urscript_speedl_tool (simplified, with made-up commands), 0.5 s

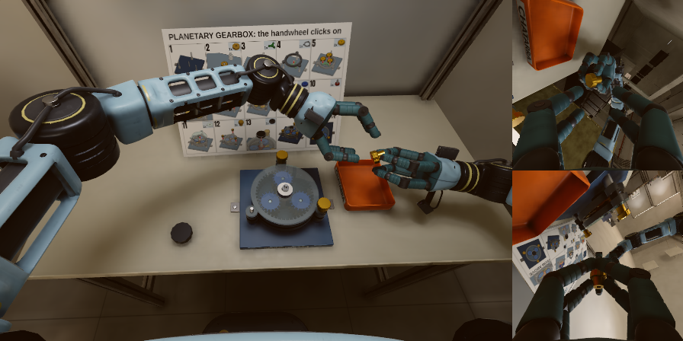R 255 410 296, -98 -2 19, -15 -54 -83, 0, tips 19 -8 128, 19 3 127, -19 14 130, -19 -12 131. L 197 362 312, 86 35 -37, 49 -77 41, 39, tips 19 28 131, 19 -27 131, -19 -28 131, -19 27 131. Base. Head -1 56. Camera 538, 0 83 56, 100 0 0

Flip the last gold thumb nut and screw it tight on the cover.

right: speedl(in_tool([0.000, 0.000, 0.000, 0.00, 0.00, 0.00]), a=5)
right: rq_move(244)
right: set_thumb([0.000, -0.024, 0.009])
right: set_index([0.000, 0.036, 0.020])
right: set_middle([0.000, 0.033, 0.018])
right: set_ring([0.000, -0.034, 0.020])
left: speedl(in_tool([0.000, 0.000, 0.000, 0.00, 0.00, 0.00]), a=5)
left: rq_move(167)
left: set_thumb([0.000, 0.000, 0.000])
left: set_index([0.000, 0.000, 0.000])
left: set_middle([0.000, 0.000, 0.000])
left: set_ring([0.000, 0.000, 0.000])
set_base([0.000, 0.000, 0.000])
set_head([0.00, 0.00])
